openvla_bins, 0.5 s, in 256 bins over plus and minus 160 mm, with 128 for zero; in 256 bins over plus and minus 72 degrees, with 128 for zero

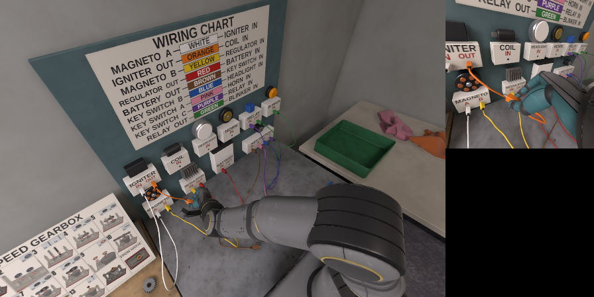R -103 181 684, -57 45 69, 19 -75 64, 2, tips 16 29 104, 13 48 106, 6 37 53. Base. Camera 800, -8 -72 -69

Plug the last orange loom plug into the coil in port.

118 84 148 133 162 160 0 128 128 128 128 128 128 128 128 128 128 128 128
